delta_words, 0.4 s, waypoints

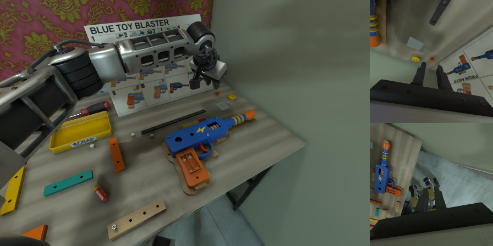R 322 94 138, 0 100 0, 89 0 -46, 15. L 104 294 501, 32 84 43, -74 -5 67, 27. Base. Head 12 45. Camera 382, 0 71 71, 100 0 0

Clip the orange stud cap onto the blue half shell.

R right 0 L right 30 down 36 away 46 ccw 10 tipright 4 B500500500
